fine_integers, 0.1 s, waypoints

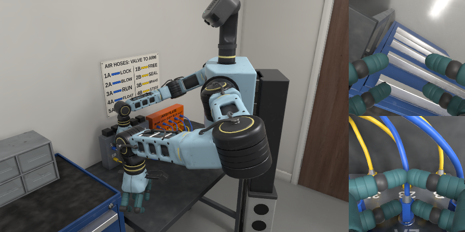R 531 -150 921, 0 0 -100, 50 87 -1, 0, tips 19 -6 111, 19 7 110, -19 12 107, -19 -13 108. L 295 371 1030, 0 0 -100, -1 100 0, 33, tips 19 25 110, 19 -25 110, -19 -25 110, -19 25 109. Base. Camera 84 919 1549, 17 -91 -37, -99 -17 -2
53128,-14985,92061,-8059,-30340,89,0,1857,-636,11100,1857,658,11047,-1857,1218,10745,-1857,-1282,10789,29540,37076,102998,117,-31396,72,3348,1860,2477,10965,1857,-2491,10984,-1857,-2501,10955,-1857,2511,10941,0,0,0

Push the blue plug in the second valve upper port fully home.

52897,-14822,92061,-8105,-30448,8,0,1858,-118,10693,1857,29,10620,-1857,1025,10674,-1857,-1044,10671,29396,37156,103000,155,-31384,72,3275,1859,2498,11014,1857,-2452,11006,-1857,-2537,10973,-1857,2489,10953,-15,17,3
